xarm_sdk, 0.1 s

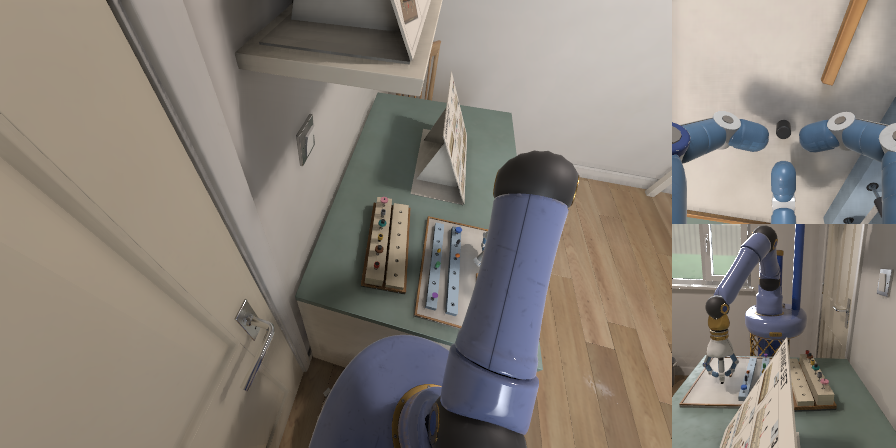R 548 -145 30, 0 0 -100, 26 97 0, 25, tips 0 -20 133, 17 10 132, -18 10 132. Base. Camera 11 172 782, 57 17 -80, 28 -96 0
arm.set_servo_cartesian([547.7, -145.3, 29.8, 179.8, -0.2, 164.9])
arm.set_gripper_position(149)
arm.move_thumb(0.0, -20.4, 132.5)
arm.move_index(17.4, 10.4, 132.3)
arm.move_middle(-18.1, 10.0, 132.1)
base.move(0.0, 0.0, 0.0)

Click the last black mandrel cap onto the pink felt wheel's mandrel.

arm.set_servo_cartesian([547.5, -144.3, 24.6, 179.9, -0.1, 164.9])
arm.move_thumb(0.0, -20.5, 132.5)
arm.move_index(17.0, 10.2, 132.2)
arm.move_middle(-17.7, 9.8, 132.1)
